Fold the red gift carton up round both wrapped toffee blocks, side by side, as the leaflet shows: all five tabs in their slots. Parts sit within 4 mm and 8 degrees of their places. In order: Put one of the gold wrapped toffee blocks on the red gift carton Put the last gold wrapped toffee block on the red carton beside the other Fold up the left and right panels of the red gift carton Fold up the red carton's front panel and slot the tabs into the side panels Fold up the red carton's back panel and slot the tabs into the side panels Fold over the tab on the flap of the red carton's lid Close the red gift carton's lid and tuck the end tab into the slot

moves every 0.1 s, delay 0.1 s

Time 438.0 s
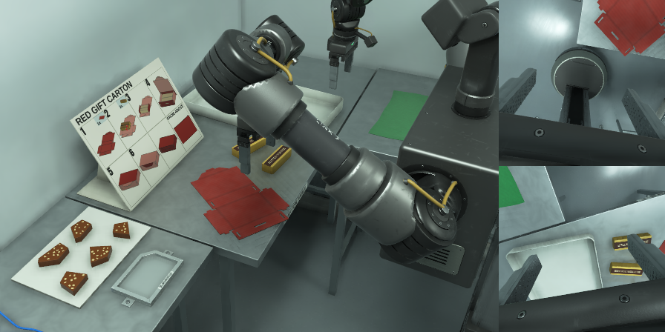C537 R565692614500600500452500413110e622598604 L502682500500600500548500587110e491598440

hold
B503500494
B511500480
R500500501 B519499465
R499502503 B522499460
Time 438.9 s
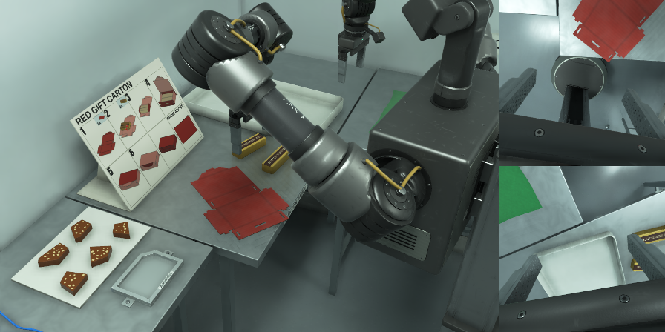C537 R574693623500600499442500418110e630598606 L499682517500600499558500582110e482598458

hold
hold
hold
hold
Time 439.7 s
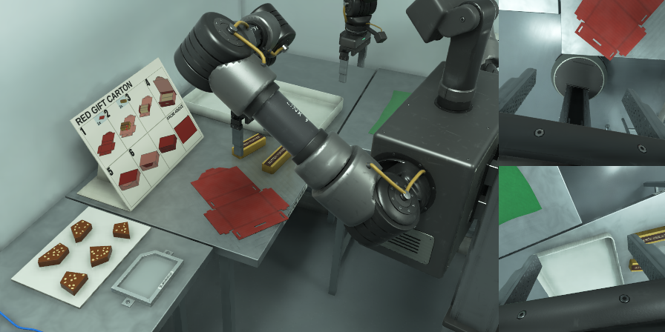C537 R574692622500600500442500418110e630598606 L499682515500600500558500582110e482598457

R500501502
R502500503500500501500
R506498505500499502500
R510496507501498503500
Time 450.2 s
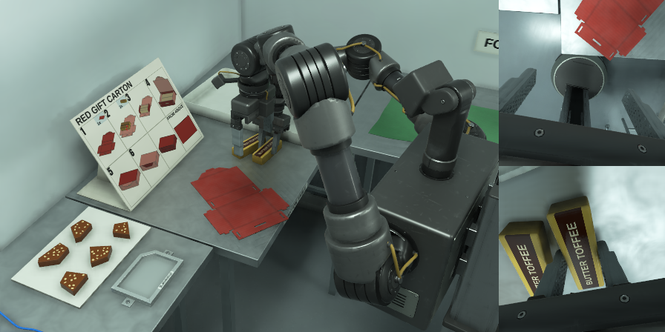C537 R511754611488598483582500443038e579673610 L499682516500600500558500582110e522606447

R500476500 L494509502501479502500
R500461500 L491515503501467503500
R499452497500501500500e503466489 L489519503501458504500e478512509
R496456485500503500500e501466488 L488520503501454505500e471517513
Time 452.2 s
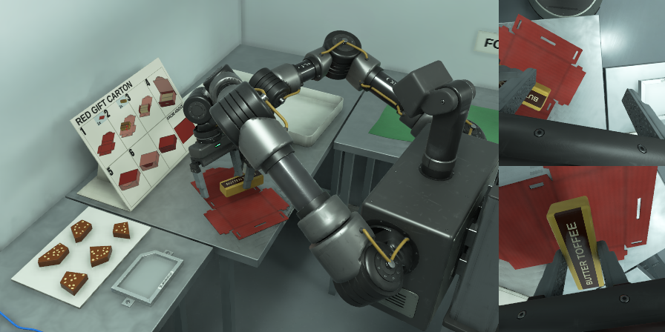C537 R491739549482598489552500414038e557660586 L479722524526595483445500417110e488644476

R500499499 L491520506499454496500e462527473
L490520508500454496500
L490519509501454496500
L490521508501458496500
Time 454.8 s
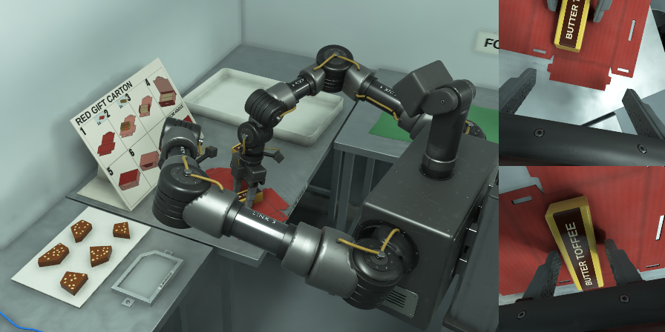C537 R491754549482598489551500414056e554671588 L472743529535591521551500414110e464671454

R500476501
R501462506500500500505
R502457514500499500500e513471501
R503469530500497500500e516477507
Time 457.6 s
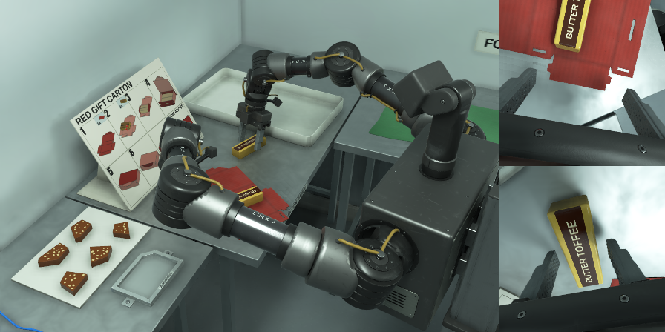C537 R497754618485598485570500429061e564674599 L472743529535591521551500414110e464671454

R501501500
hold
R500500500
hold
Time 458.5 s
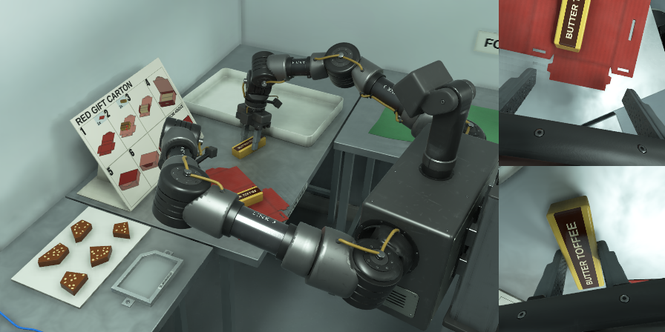C537 R497754618485598485570500429038e564674599 L472743529535591521551500414110e464671454

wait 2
R500488500
R500475500
R500459499
R501451496
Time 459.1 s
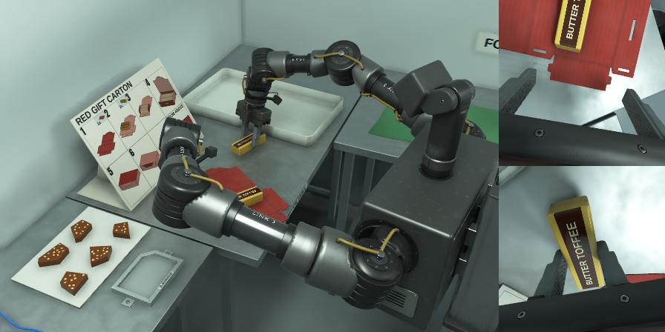C537 R497748618485598485570500429038e564668597 L472743530535591521551500414110e464671454

R501455483500501500500
R501468467500503500500
R502484455500504499500e517482506
R502494449500504500500e514489507
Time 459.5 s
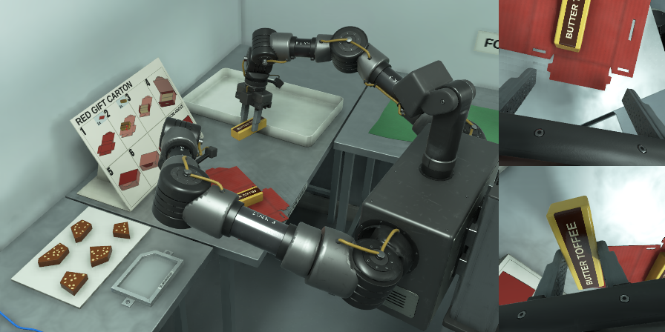C537 R497731608484598486568500426038e568658597 L472743529535591521551500414110e464671454

R501499446500504500500e509495505
R501501445499505500500e503499502
R501501445499505500500e499500499
R502501445499504500500e494500495
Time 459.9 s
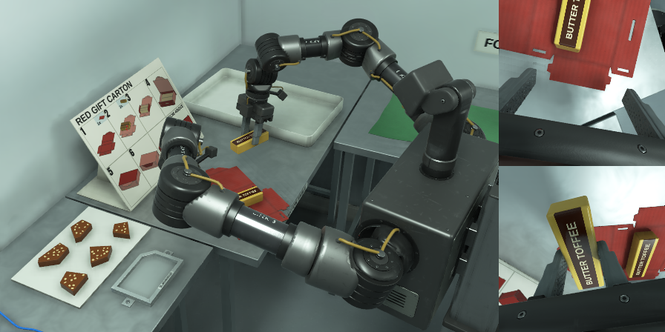C537 R497731585484598488562501422038e570657598 L472743529535591521551500414110e464671454

R502500445499504500500
R502500445499505500500
R501501445500505500500
R501501446500504500500
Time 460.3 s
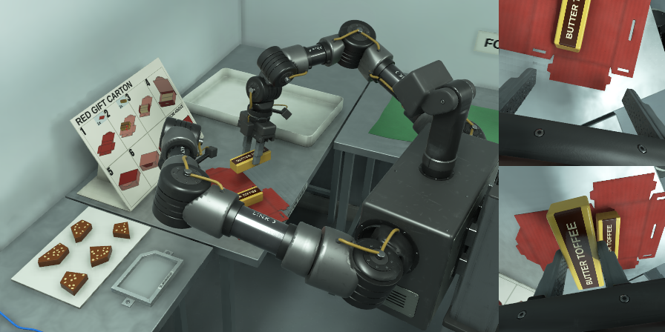C537 R498732562483598489557500418038e565657593 L472743529535591521551500414110e464671454

R501502445500504500500
R502505449499504500500e481499478
R501513466
R501519484499501500500
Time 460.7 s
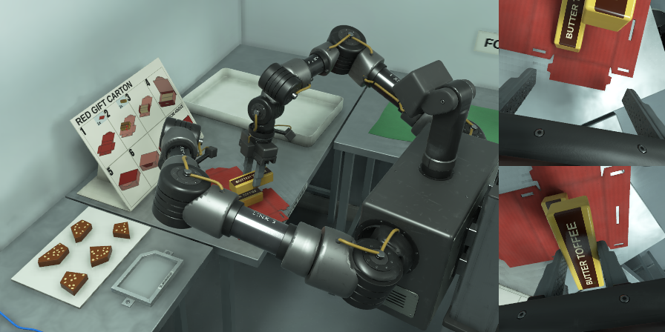C537 R498734540482598490552500414038e557657585 L472743529535591521551500414110e464671454

R501514497
hold
R500499500
hold
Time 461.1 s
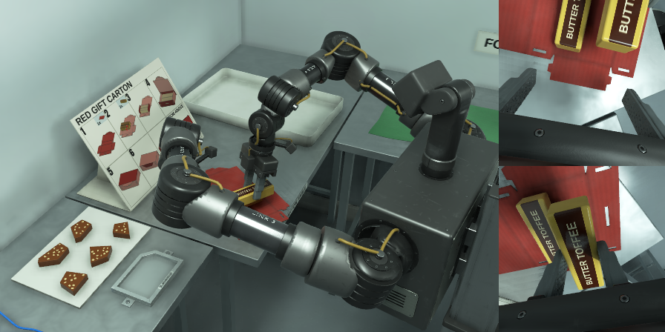C537 R498739538482598489551500414038e556660585 L472743530535591521551500414110e464671454

R500501499
R500507500
R500514501
R500523500
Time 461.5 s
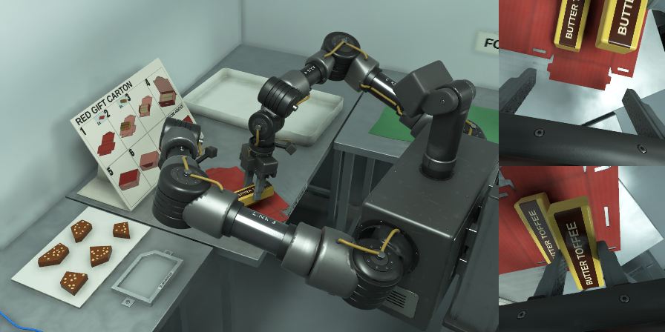C537 R498741538482598489551500414038e555662585 L472743529535591521551500414110e464671454

R500529499
R500525499501500500500
R501518500
R501510500
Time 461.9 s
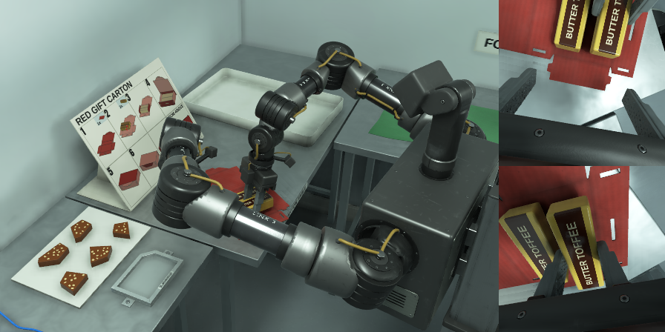C537 R498751538482598490551500414038e553669586 L472743529535591521551500414110e464671454

R501506500500500500514
R500503500500500500507
hold
hold
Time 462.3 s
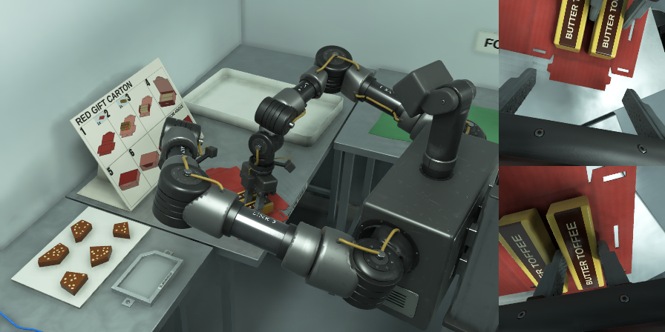C537 R498754538482598490551500414051e553671586 L472743529535591521551500414110e464671454

hold
hold
hold
hold
R500494500
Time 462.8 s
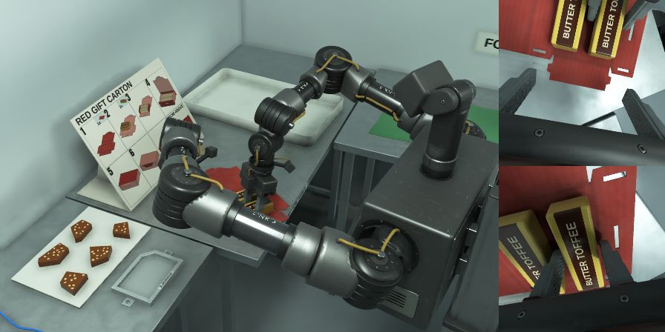C537 R498754538482598490551500414045e553671586 L472743529535591521551500414110e464671454

R500488500
R500486500
R500487501500500500540e503489499
R498491505500500500540e503491500
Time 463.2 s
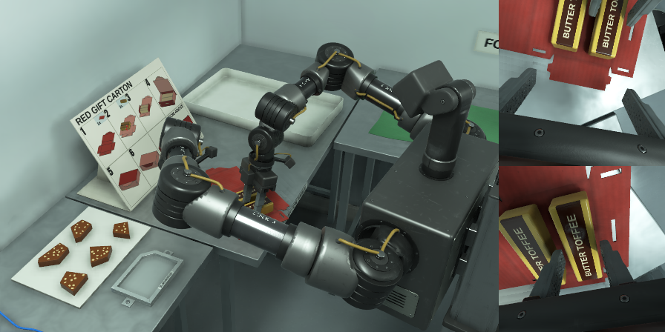C537 R498749538482598490551500414045e554667586 L472743529535591521551500414110e464671454

R496494509500500500540
R494496510500500500540
R494497510500500500532
R495500508
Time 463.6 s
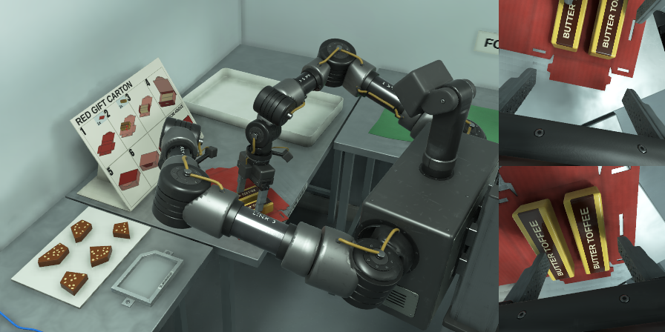C537 R496747541482598490551500414094e554666586 L472743529535591521551500414110e464671454

R497503506
R499508503
R499512501
R500515500
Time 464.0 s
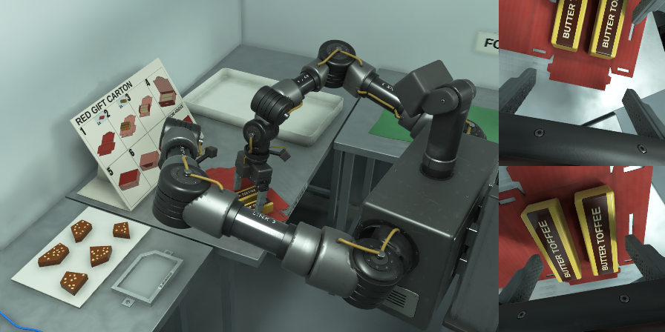C537 R495750543482598490551500414104e554668587 L472743529535591521551500414110e464671454

R500514500500500500479
R500508500
R500502500
hold
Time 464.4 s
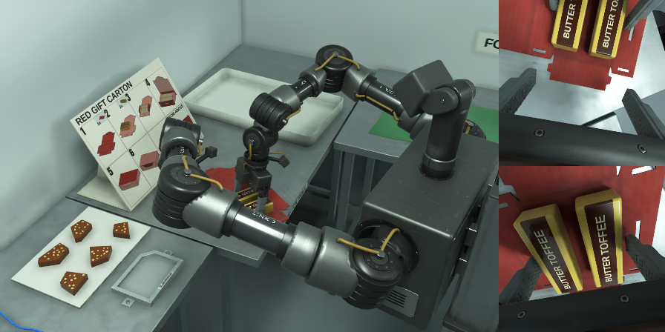C537 R495754543482598490551500414090e553670587 L472743529535591521551500414110e464671454

hold
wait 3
R500500500500500500527
hold
hold
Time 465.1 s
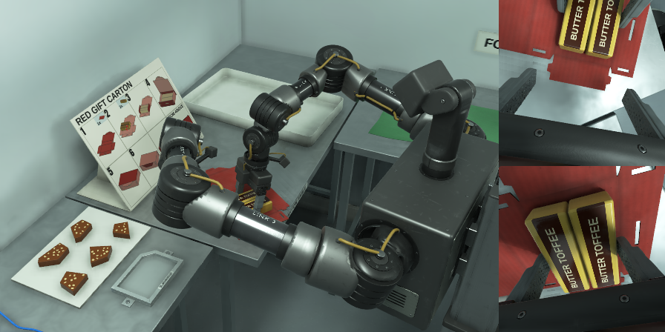C537 R495754544482598490551500414094e553671587 L472743529535591521551500414110e464671454

hold
hold
hold
R504496502499500501500
R510490505498500503500
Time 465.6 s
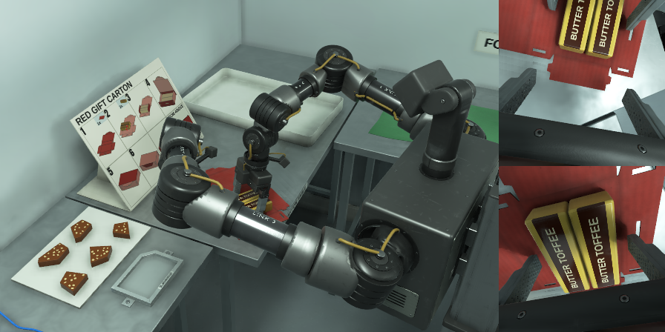C537 R495754543482598490551500414110e554670588 L472743529535591521551500414110e464671454

R518483511497500506500
R527479516495500508500
R534480520495500508500e547494540
R539486522495500507500e551497538
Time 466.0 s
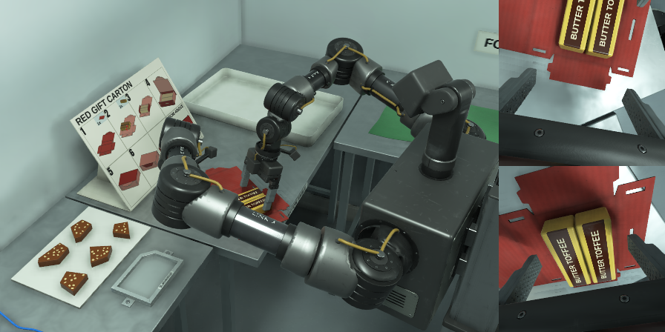C537 R504747549473595485551500414110e569668602 L472743529535591521551500414110e464671454

R536492520496500506500
R527495515497500504500
R517497509498500502500
hold
